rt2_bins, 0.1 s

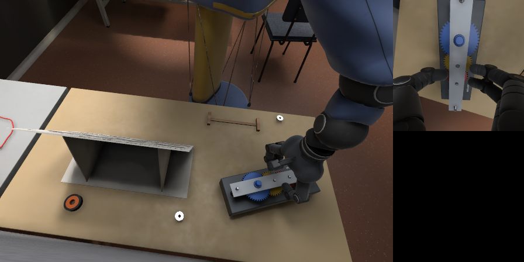R 566 -752 935, 0 0 -100, -76 65 0, 40, tips 0 -32 158, 15 31 160, -15 31 160. Base. Camera 465 -1059 1472, -29 45 -85, 80 59 4

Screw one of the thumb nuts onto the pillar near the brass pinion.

0 126 134 133 128 128 136 199 128 127 128 128 128 128 128 128 128 128 128 128
